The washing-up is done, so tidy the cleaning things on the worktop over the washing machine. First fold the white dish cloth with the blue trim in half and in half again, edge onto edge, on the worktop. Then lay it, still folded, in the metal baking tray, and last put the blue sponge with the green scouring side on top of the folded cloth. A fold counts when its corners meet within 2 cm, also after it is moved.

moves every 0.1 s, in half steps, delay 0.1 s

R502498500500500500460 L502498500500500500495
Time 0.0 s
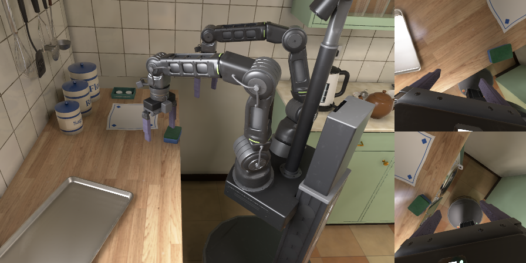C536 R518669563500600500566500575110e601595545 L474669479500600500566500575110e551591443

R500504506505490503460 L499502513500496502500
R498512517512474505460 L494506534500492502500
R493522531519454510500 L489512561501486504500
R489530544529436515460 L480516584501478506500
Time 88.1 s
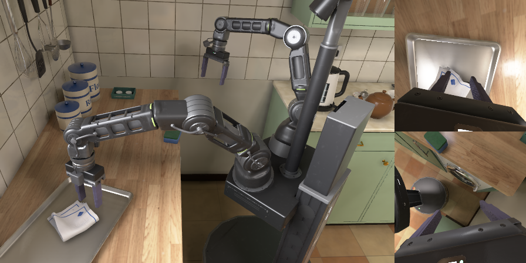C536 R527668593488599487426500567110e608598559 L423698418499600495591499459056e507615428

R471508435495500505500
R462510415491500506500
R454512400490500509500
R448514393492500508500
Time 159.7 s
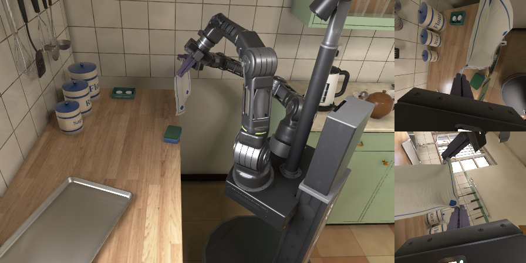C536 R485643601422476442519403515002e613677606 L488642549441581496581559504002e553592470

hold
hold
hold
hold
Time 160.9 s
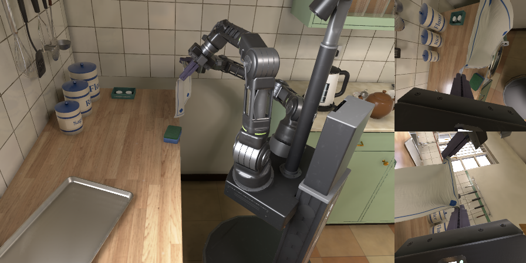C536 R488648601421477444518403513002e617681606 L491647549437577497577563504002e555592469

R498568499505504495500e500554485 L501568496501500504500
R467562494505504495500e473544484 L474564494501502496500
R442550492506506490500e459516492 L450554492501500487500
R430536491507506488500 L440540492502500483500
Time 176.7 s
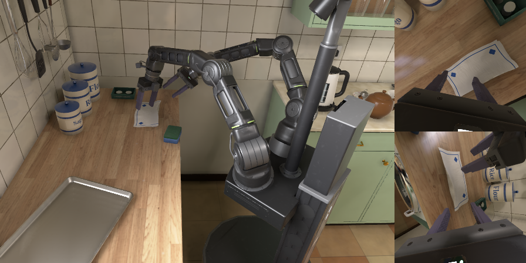C536 R478688594425566497434425497060e609617587 L449691562476597496557517580080e525617504

R578524459 L521504526514458497500
R567530446 L516504521512462497500
R561534439500500498500 L515506519510464498500
R559538440 L515506519510466498500
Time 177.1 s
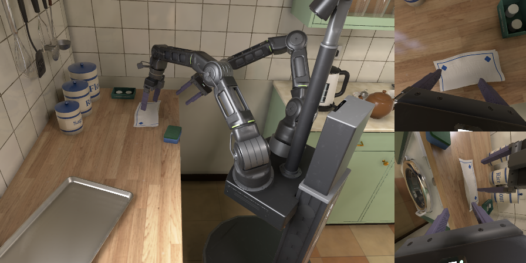C536 R491693585425566496434425497065e617612583 L452692566479598497533510594105e525619507

R557538438 L515506519510468498500
R557536438 L515508519510468499500
R550532444 L513508517508470500500
R539524457 L509504512506476499500
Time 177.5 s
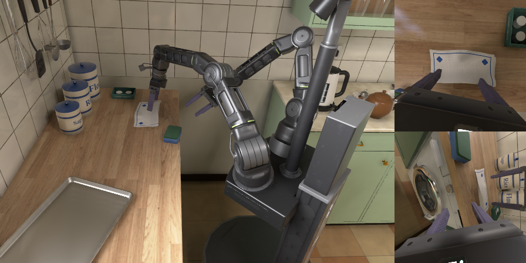C536 R504701572426567496433425497065e620603573 L455694571480598499508503600105e526622509

R524514473 L506502507506486499500
R511506487
L501500498500500500500
R500500498
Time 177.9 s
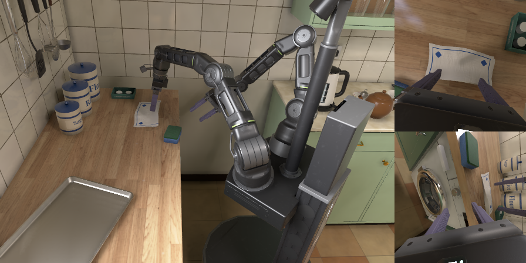C536 R508704568426567496433426497065e620600568 L456694573481598500499500600105e527623510

hold
L501498498
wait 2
L503498497
hold
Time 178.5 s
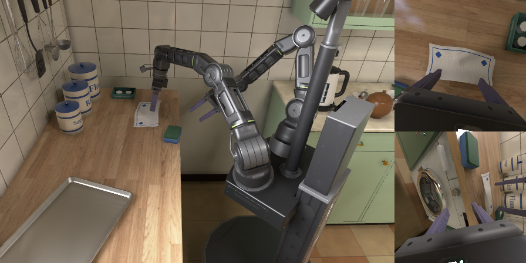C536 R508704568426567496433426497065e620600568 L456694573481598500499500600105e527623511

hold
hold
L495518497500498500500
L492540494
R500500498 L492548494500498502500e502512510
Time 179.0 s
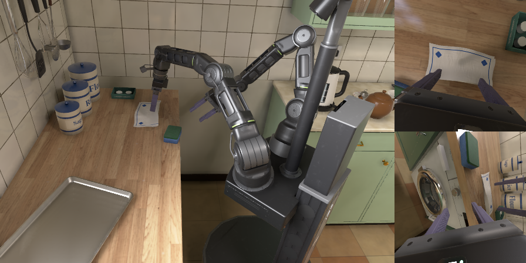C536 R508704568426567496433426497065e620600568 L456697572481598499499500600105e526624511

L495542495502498501500e502510510
L499536496
L501530496500502500500
L505518495500520498500
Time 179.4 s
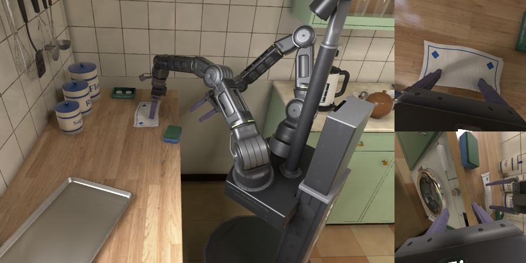C536 R508704568426567496433426497065e620600568 L455707572481598500498500600105e527625512

L510508489499540496500
L511504485497552497500
R500498498 L514504482497560497500
L516504482499564496500
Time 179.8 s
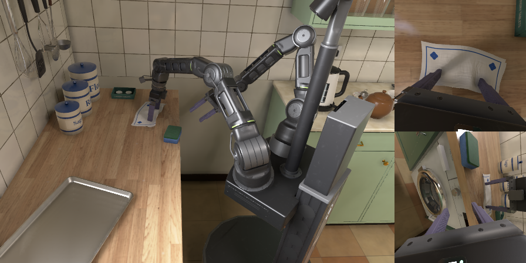C536 R508704568426567496433426497065e619600568 L456707570483599505528500596105e525620507

L518504481497564497500
L517504479497564497500
L517504479497564497500
L517504477495564497500
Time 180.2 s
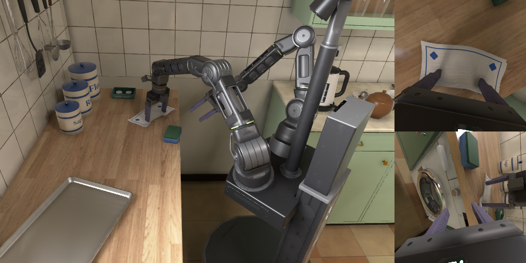C536 R508704568426567496433426497065e619600568 L460708566490599510569500572105e522615500

L521504478495564497500
L521504476496564499500
L521504476496564499500
L521504478496556499500
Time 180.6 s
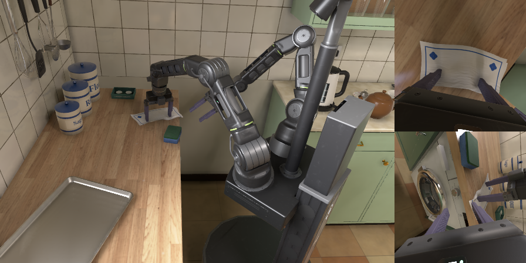C536 R508704568426567496433426497065e619600568 L464708562496599511595500532105e519612494

L516500482496544499500e498496490
L511484487498526499500e503494495
L504464493500508500490
L501444487500500500490
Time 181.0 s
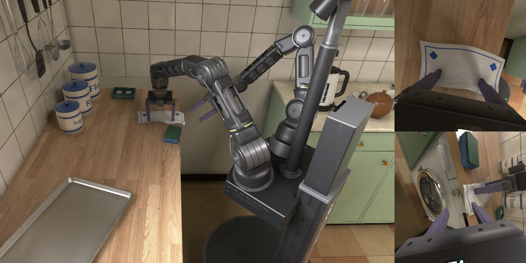C536 R508704568426567496433426497065e620600568 L466707559500600510600499506105e519611492

L501438473498500500464
L501444446496500499500
L501452421494500500500
L501452407492500500500
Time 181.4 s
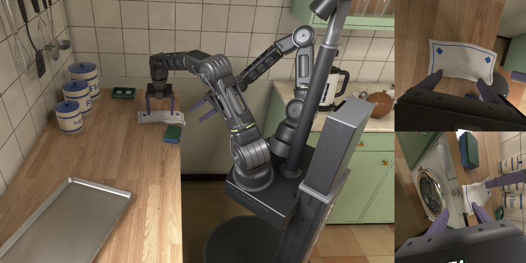C536 R508704568426567496433426497065e620600568 L466695553500600509600500506095e521606486

L502454402492500500500
L501458407491500498500
L499462416491500498500
L500470436
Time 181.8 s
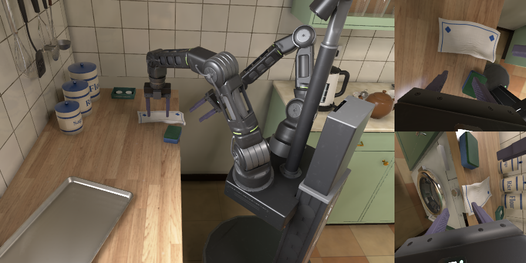C536 R508704567426567496433426497065e619600568 L466685533500600504600500506069e525599472

L501480456496500499500
L502490477
L502496493
hold
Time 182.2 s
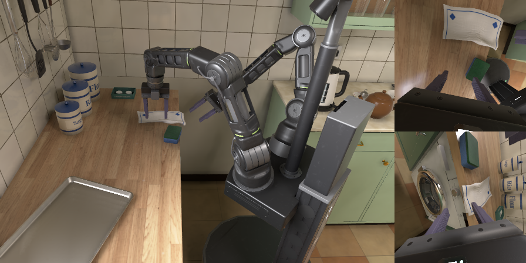C536 R508704567426567496433426497065e619600568 L466681523500600501600499506069e526597465

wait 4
L502500500
hold
hold
hold
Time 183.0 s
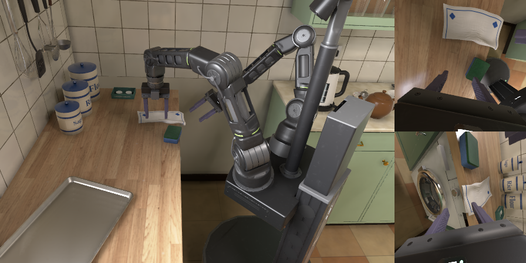C536 R508704567426567496433426497065e619600568 L466681523501600500600499506069e526597465

R484506500500500506500
R461512502498500515500
R445518504499500521500
R439518505500500523500
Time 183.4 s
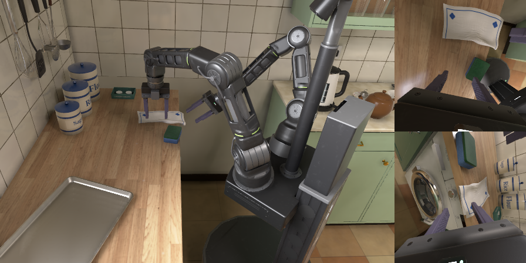C536 R502706568421561496439421497065e615602570 L466681523501600500600499506069e526597465

R442512500500500516500
R450506498500500508487
R458502496
R466498496500500502474
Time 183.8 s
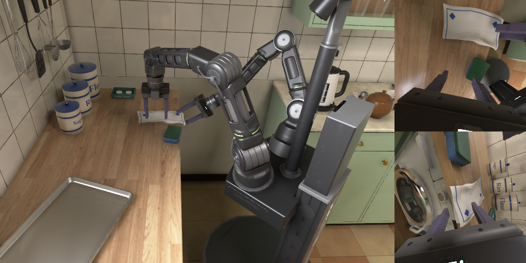C536 R489709568416553495447415497064e603608575 L466681523500600500600500506069e526597465

R485490498 L502498500
R502482500500500500475
R510478499
R510478499500500500480
